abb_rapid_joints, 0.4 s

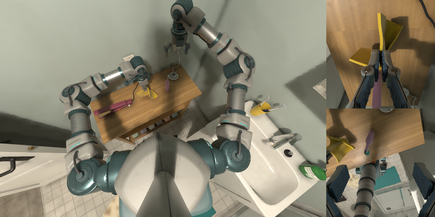R joints 98 27 -73 78 -89 111 -128, 553 -152 1155, 0 0 -100, 0 -100 0, 96. L joints 84 24 -85 95 -97 92 -4, 485 53 963, -1 0 -100, 97 26 -1, 3. Torso joints 389. Base. Head -8 69. Camera 59 -9 1666, 35 -5 -93, -14 -99 0
T_ROB_R: MoveAbsJ [98.0,27.3,-72.7,77.8,-88.5,111.1,-128.3], vmax, fine, tool0;
T_ROB_R: g_MoveTo 96.0;
T_ROB_L: MoveAbsJ [83.8,23.7,-85.3,95.0,-96.7,92.2,-4.1], vmax, fine, tool0;
T_ROB_L: g_MoveTo 3.4;
Set_torso [389.0];
Set_base [0.0,0.0,0.0];
Set_head [-8.2,68.8];

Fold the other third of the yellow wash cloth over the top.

T_ROB_L: MoveAbsJ [79.7,24.5,-88.0,99.4,-101.2,88.8,-0.1], vmax, fine, tool0;
T_ROB_L: g_MoveTo 4.9;
